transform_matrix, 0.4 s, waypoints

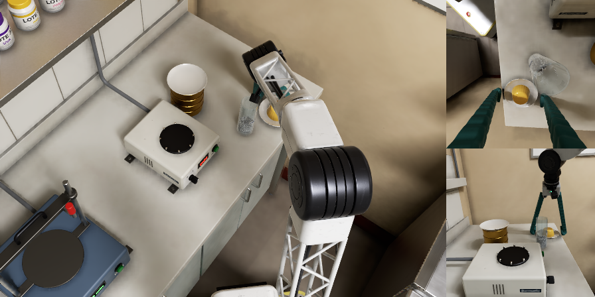R 812 -136 906, 25 -31 -91, 77 63 0, 149. Camera -116 297 2250, 50 -14 -85, -16 -99 6
matrix: -0.579 0.775 0.255 0.812 0.708 0.632 -0.314 -0.136 -0.405 -0.002 -0.915 0.906; gripper: 0.149

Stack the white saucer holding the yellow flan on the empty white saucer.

matrix: -0.579 0.774 0.256 0.811 0.708 0.633 -0.314 -0.136 -0.405 0.000 -0.914 0.905; gripper: 0.109
